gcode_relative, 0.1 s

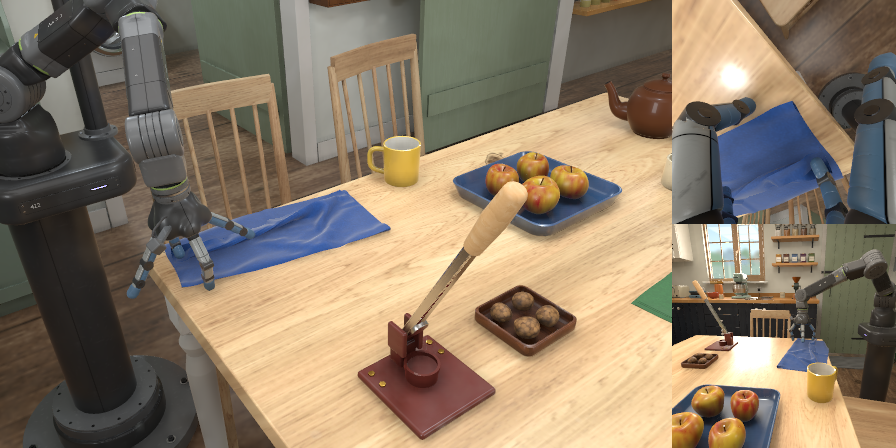R 527 154 15, -1 9 -100, -100 -5 1, 100, tips 0 -53 147, 110 0 133, 0 63 146, -114 0 129. Camera 1381 -106 603, -72 47 -51, 56 82 -4

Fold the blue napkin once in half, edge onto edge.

G91 G1 X-1.1 Y-0.2 Z-0.1 A0.1 B-0.1 C0.2 S107.9
